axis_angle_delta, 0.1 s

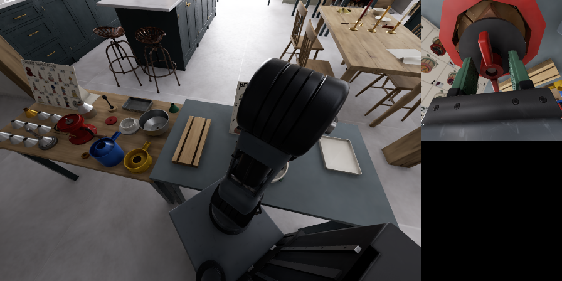R 166 -301 1010, 0 0 -100, -22 97 0, 49. Base. Camera 0 127 1522, 48 -31 -82, -55 -84 0

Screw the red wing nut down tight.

rotation: -0.80 -0.29 -0.52 0.1; gripper: 1.0
base: 0.0 0.0 0.0
